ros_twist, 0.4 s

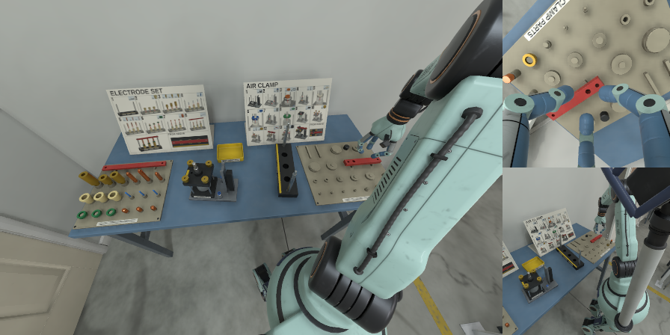R 247 -412 1030, 0 1 -100, 100 6 0, 34, tips 0 -25 147, 21 13 147, -21 13 147. Base. Head -24 54. Camera 39 180 1520, 53 -24 -81, -41 -91 0

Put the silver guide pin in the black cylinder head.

twist: {linear: {x: -0.093, y: -0.195, z: -0.036}, angular: {x: 0.00, y: 0.00, z: 0.00}}
gripper: {position: 0.034}
thumb: {thumb_x: 0.000, thumb_y: 0.000, thumb_z: 0.000}
index: {index_x: 0.000, index_y: 0.000, index_z: 0.000}
middle: {middle_x: 0.000, middle_y: 0.000, middle_z: 0.000}
cmd_vel: {linear: {x: 0.000, y: 0.000}, angular: {z: 0.000}}
head: {pan: 0.00, tilt: 0.00}
